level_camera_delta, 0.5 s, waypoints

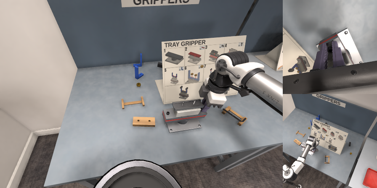R 268 444 328, 0 100 1, -14 1 -99, 12. Base. Camera 526, 0 74 68, 100 0 0

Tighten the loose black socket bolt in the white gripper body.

R500501498499519500515 B500500500
